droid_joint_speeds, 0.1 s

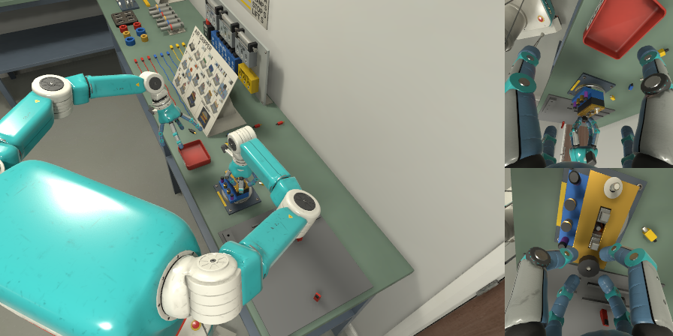R joints 61 29 -60 79 66 -91 126, 500 -131 112, 0 0 -100, 35 -94 0, 37, tips 0 -25 123, 25 0 123, 0 26 123, -25 0 123. L joints 80 37 -87 58 -58 66 61, 567 137 167, -8 -44 -90, 81 49 -32, 126, tips 0 73 123, 73 0 123, 0 -73 123, -73 0 123. Torso joints 580. Base. Camera -145 -409 1057, 59 22 -77, 39 -92 3

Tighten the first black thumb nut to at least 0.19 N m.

[0.11, 0.05, -0.18, -0.01, 0.14, 0.12, -2.07, 0.69, 0.000, 0.000, 0.000, 0.012, 0.000, -0.002, 0.000, 0.000, 0.000, 0.000, 0.000, 0.000, 0.00, 0.00, 0.00, 0.00, 0.00, 0.00, -0.01, 0.00, 0.000, 0.000, 0.000, 0.000, 0.000, 0.000, 0.000, 0.000, 0.000, 0.000, 0.000, 0.000, 0.000, 0.000, 0.000, 0.00]
